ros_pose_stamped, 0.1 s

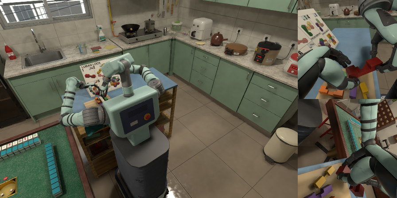R 388 55 152, 15 8 -99, -52 86 -1, 15, tips 13 24 104, 17 51 105, 3 52 104. L 453 89 153, -55 -33 -76, -50 86 -1, 38, tips 12 -14 104, 18 -64 105, 3 -65 105. Base. Camera -668 349 927, 65 -44 -62, -57 -82 -1
right_pose: {position: {x: 0.3876, y: 0.0552, z: 0.1524}, orientation: {x: -0.268, y: 0.960, z: 0.018, w: 0.082}}
right_gripper: {position: 0.0154}
right_thumb: {thumb_x: 0.0132, thumb_y: 0.0235, thumb_z: 0.1042}
right_index: {index_x: 0.0165, index_y: 0.0512, index_z: 0.1054}
right_middle: {middle_x: 0.0030, middle_y: 0.0518, middle_z: 0.1044}
left_pose: {position: {x: 0.4528, y: 0.0895, z: 0.1533}, orientation: {x: 0.243, y: -0.907, z: 0.095, w: 0.331}}
left_gripper: {position: 0.0381}
left_thumb: {thumb_x: 0.0124, thumb_y: -0.0138, thumb_z: 0.1040}
left_index: {index_x: 0.0177, index_y: -0.0645, index_z: 0.1052}
left_middle: {middle_x: 0.0035, middle_y: -0.0645, middle_z: 0.1048}
base: {forward: 0.0000, left: 0.0000, turn_left: 0.000}

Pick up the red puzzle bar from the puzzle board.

right_gripper: {position: 0.0009}
right_thumb: {thumb_x: 0.0163, thumb_y: 0.0555, thumb_z: 0.0892}
right_index: {index_x: 0.0167, index_y: 0.0282, index_z: 0.0945}
right_middle: {middle_x: 0.0036, middle_y: 0.0427, middle_z: 0.1001}
left_pose: {position: {x: 0.4529, y: 0.0894, z: 0.1534}, orientation: {x: 0.242, y: -0.907, z: 0.095, w: 0.331}}
left_gripper: {position: 0.0328}
left_thumb: {thumb_x: 0.0124, thumb_y: -0.0173, thumb_z: 0.1040}
left_index: {index_x: 0.0177, index_y: -0.0605, index_z: 0.1052}
left_middle: {middle_x: 0.0035, middle_y: -0.0615, middle_z: 0.1048}
base: {forward: 0.0000, left: 0.0001, turn_left: 0.000}
